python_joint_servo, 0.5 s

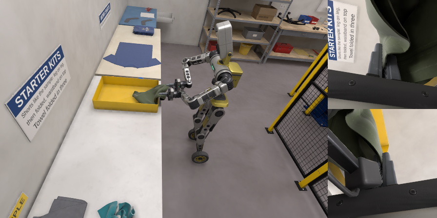R joints 57 26 -104 112 -32 -89 13, 478 -40 987, 99 7 -13, 13 0 99, 3. L joints 60 22 -108 94 -30 -85 23, 545 66 955, 100 4 -7, -7 1 -100, 4. Torso joints 486. Base. Camera 645 1373 2010, -8 -72 -68, -99 2 11
right.servo_j([1.002, 0.447, -1.813, 1.962, -0.551, -1.560, 0.220])
right.gripper.move(0.003)
left.servo_j([1.055, 0.378, -1.877, 1.647, -0.529, -1.482, 0.400])
left.gripper.move(0.004)
torso.move(0.486)
base.move(0.000, 0.000, 0.000)

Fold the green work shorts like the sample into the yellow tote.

right.servo_j([0.886, 0.369, -1.915, 1.789, -0.757, -1.633, 0.346])
right.gripper.move(0.002)
left.servo_j([1.010, 0.363, -1.895, 1.603, -0.570, -1.485, 0.436])
left.gripper.move(0.005)
